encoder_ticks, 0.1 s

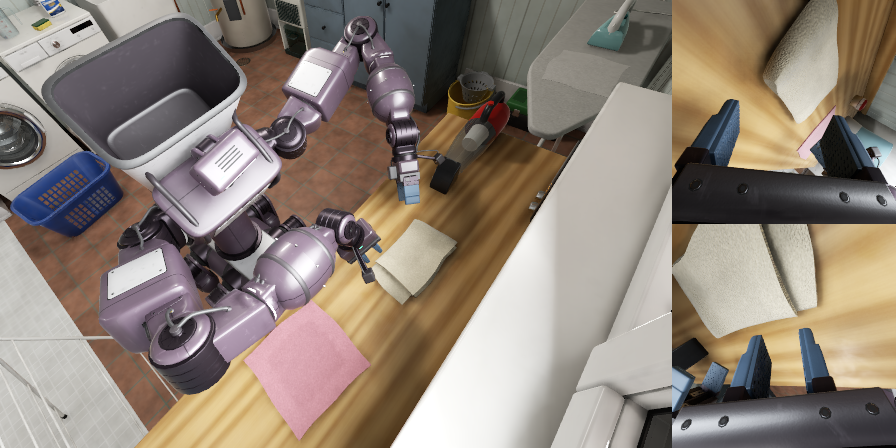R joints 143 45 -90 113 -91 58 -56, 620 115 89, 21 37 -91, -32 -85 -42, 30. L joints 100 122 -70 136 109 -28 81, 604 316 85, 50 -50 -71, 51 -49 71, 80. Torso joints 78. Camera 879 -204 820, -43 37 -82, 76 64 -11
3675,2556,1020,3331,1008,2703,1410,30,3181,3441,1251,3597,3283,1734,2966,80,78

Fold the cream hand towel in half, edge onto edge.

3654,2519,1023,3241,1121,2759,1211,30,3182,3442,1251,3598,3285,1734,2965,80,78
